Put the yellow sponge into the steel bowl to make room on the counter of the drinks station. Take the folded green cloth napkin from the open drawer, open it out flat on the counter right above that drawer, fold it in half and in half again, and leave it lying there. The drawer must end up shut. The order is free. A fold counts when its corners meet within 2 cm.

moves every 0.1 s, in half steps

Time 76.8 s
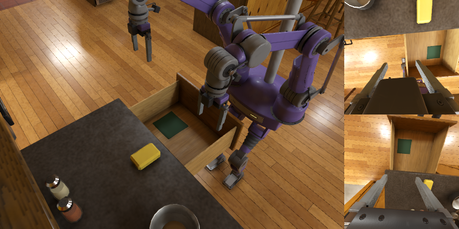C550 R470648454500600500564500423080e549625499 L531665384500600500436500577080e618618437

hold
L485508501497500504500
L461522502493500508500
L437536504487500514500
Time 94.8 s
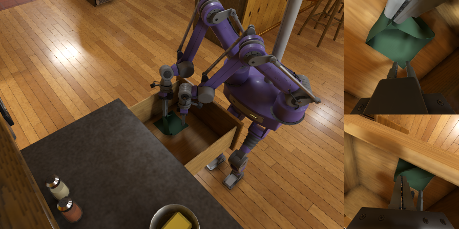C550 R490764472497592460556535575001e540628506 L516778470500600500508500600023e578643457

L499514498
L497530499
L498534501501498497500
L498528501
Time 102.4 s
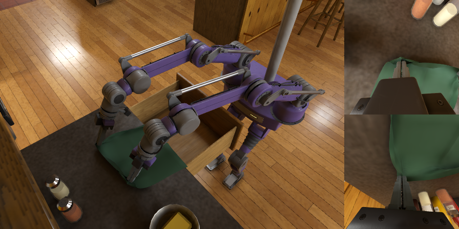C550 R422714391461587468544487411001e528660475 L460714351457587475419475554002e578660417

R441514452478500527500 L463512468488500520500
R447514458481502524500 L465512471489500517500
R466510470486500516500 L476508481493500513500
R487502489493500508500 L491502491
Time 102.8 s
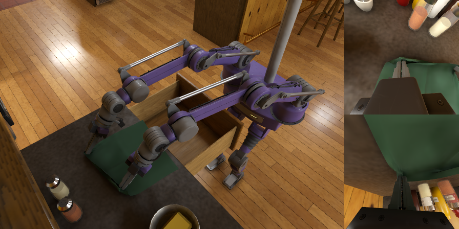C550 R413717383449576459546483413001e526666474 L454716346447579470422470555002e577663416

L500498500
hold
hold
hold
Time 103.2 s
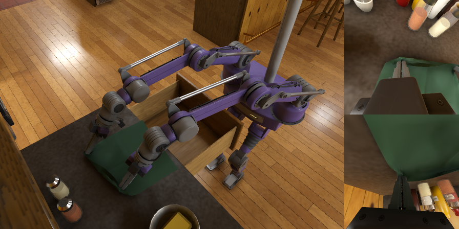C550 R413717383449575459546483413001e526665474 L454715346447579470422470556002e577663416

hold
R500500500 L500500500
R497502499498500501500 L500500500500500500510
R491506496497500504500 L500500500500500500509
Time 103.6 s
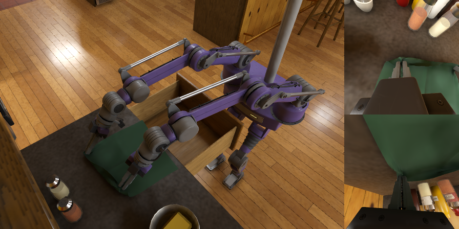C550 R412717383449575458546483413001e526665474 L454715346447579470422470556012e577663416

R486508491497500506500 L500498500500500500523
L500496500
R496502497498500501500 L499488503
L501466511494504501500
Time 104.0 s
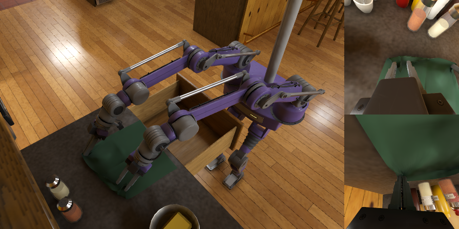C550 R411718382447573457547483413001e525667473 L454713346447579469423470556029e577663416

L503450519485512501500
L504462529473522500500
L507484535462528502500
L507494539459530503500
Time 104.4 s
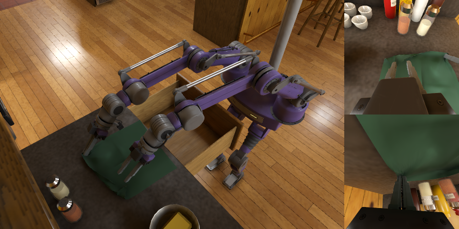C550 R411718382447573457547483413001e525667473 L455707353440571462434484573029e583648422

L508498541461530502500
L507500535469524501500
L504500525478516500500
L501500511489508501500
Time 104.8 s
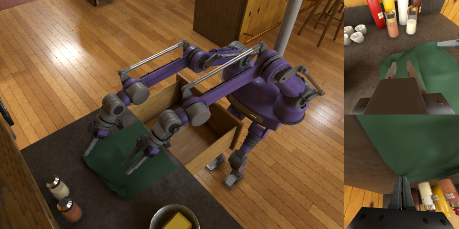C550 R411718382447573457547483413001e525667473 L456706359433561458447500585029e589639427

hold
L502500499500500500500
L500500500
hold
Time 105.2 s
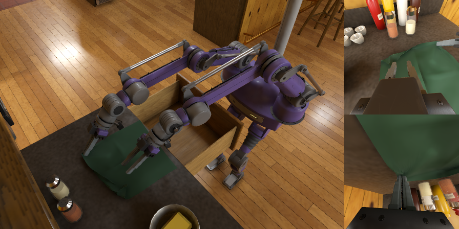C550 R411718382447573457547483413001e525667473 L456706359433561458447500585029e589639427

hold
L503504496500500500487
L513514486
L522526477498500501481
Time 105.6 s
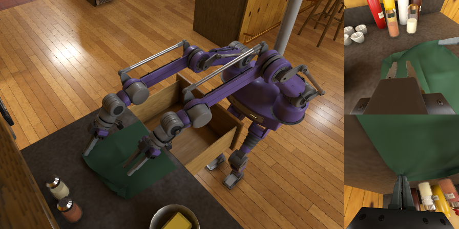C550 R411718382447573457547483413001e525667473 L458709357433561458447500585018e589639427

L520540474
L511548474
L496542471
R500500500 L480530465
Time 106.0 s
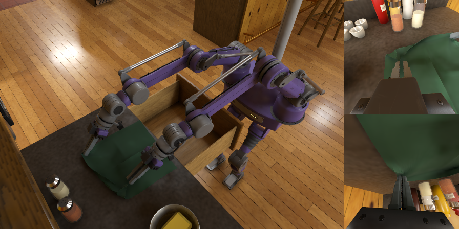C550 R411718382447573457547483413001e525667473 L459717351432560458447500585009e588642423

L470516459
L467506454
L466500452
L466500452
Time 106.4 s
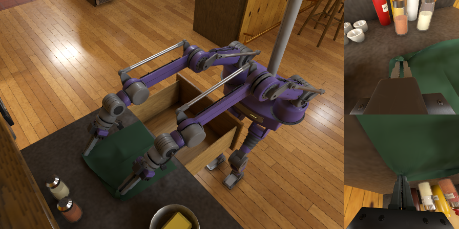C550 R411718382447573457547483413001e525667474 L452719341432561458447500585009e582653418

L465500455499500503497
R500500500500500500511 L468496456
L481476467
R500496500500500500526 L498458483502498499508
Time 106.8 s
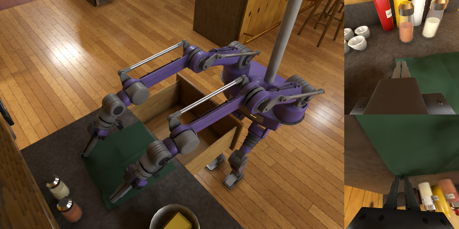C550 R411718382447573457547483413019e525667474 L446715333432560458447500585002e577666414

R500486500498500501500 L513454504513490500500
R501474502498498501500 L522460516527480504510
R508454507501492502500 L523472518539472506500
R516442514501480502500 L519484515547466507503
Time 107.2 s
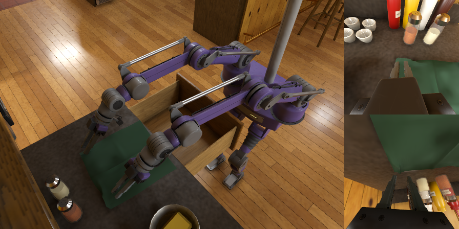C550 R412710383448572454551483415029e526664475 L450708336437568462434480573015e578662414

R524456519502462504500 L519492515548464511500
R529478525502448508500 L520494517550462514500
R534490530502442508500 L520496517550464514500
R536494531502440508503 L520494517552466513505
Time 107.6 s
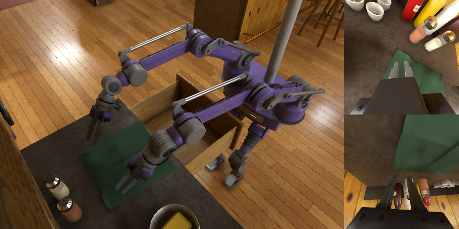C550 R419705388465571439579488440029e528653482 L455707340440575472422452539020e579662413

R537496528502438508500 L521496514552466513500
R537496528502438508500 L519496515554468513503
R536496531502440508500 L520496517556470512500
R536496531502440508500 L522496516555470510500
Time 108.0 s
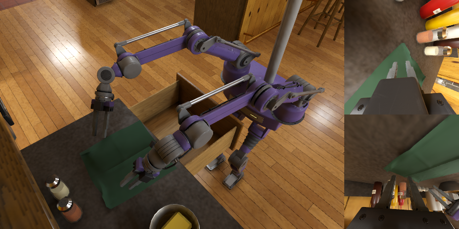C550 R427704395491570430598494481032e525652487 L459706343438578488422437496023e582660411

R534496527503440510500 L520496517554470508500
R532502526501442511500 L519496515556472507505
R529514525500450509500 L519496515557472506500
R525526523501462506500 L518496513556472504500
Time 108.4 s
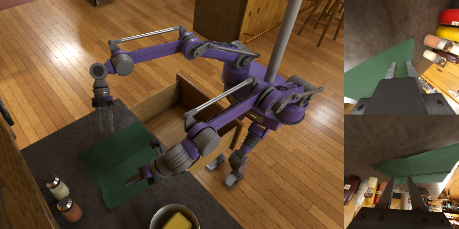C550 R433706401513571431598501520032e519660489 L463705346435576507431445454028e584660408

R516538514503480501500 L518496513556472503500
R506546503 L516498514557472502504
R502532499501498497500 L514500510558472499500
L512504510557472497500
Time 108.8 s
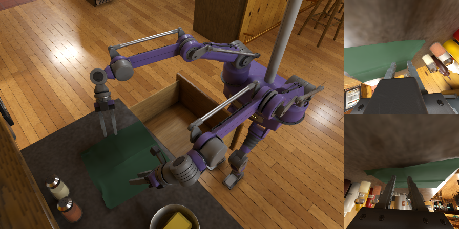C550 R435713402518572433597500526032e518663488 L467704349432569524444472422032e586662404

L515510512552474491500
R500500500 L519518515547478487500
L514536510530488489500
L506548503511496492503
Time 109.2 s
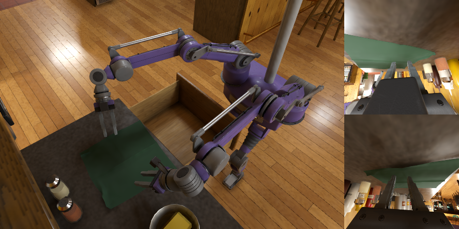C550 R435713402518572433597500526032e517664488 L470710351433566534455500411032e587664402

L501534502
L499512503
hold
L500500500
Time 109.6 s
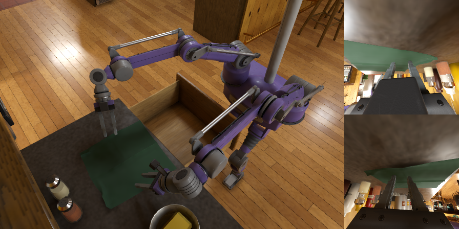C550 R435713402518572433597500526032e517664488 L470713351434567534455500411035e587665402

hold
hold
R502512499500502500500 L497512499
R504524495501504502500 L496522500
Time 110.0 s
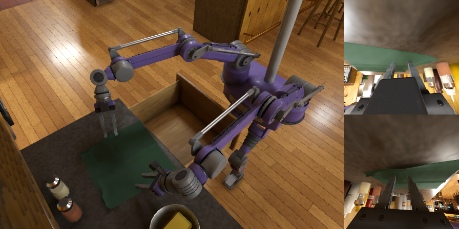C550 R435715401517572433597500525032e518663488 L470715351434567534455500411035e586666401

R504526495 L496526502
R501522497 L498524501
R498514501 L500514500
hold
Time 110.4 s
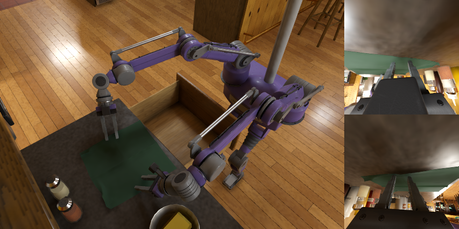C550 R435719401517572433597500524032e518662488 L469719352434567534455500411035e586667401

hold
hold
hold
R500502500 L498502501
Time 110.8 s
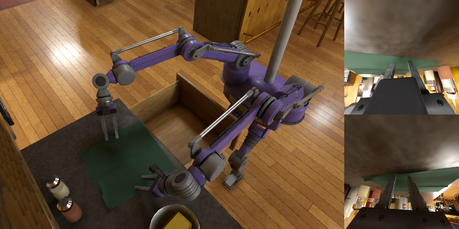C550 R435719401516572433597500524032e518662488 L469719351434567534455500411035e586667401

R501506497 L498504501
R502508495 L498506501
L498504501501498502497
R500508496500500500492 L497504499500500500490
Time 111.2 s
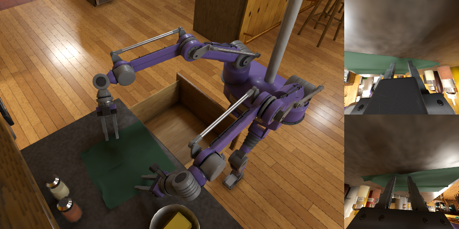C550 R436719401516572433597500524032e518662488 L469719352433567533455500411035e586666401

R499508498 L499504498500500500500
R497508499502500499490 L498506496500500500490
R497508499502500499490 L498506496500500500490
R497508499500500500490 L498508496499500498490
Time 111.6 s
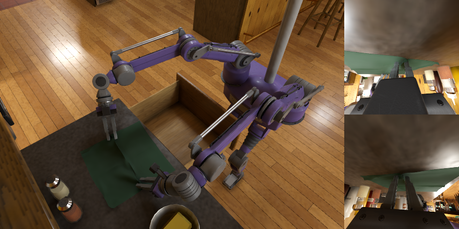C550 R436719401517572432597500524013e518663488 L469719352433566534455500411012e586667401

R497510499500500500490 L498508496499500498493
R496510500503500501494 L498508496499500498494
R496510500503500501500
R496510500502500499495 L499508494499500498495
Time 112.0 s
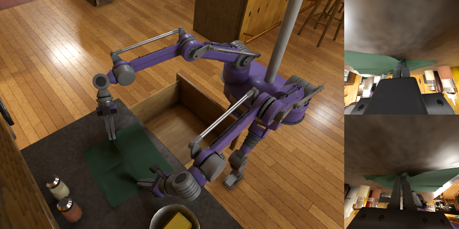C550 R436719401517572432597500524002e518663488 L469719352433566534455500411002e586667401

hold
hold
hold
hold
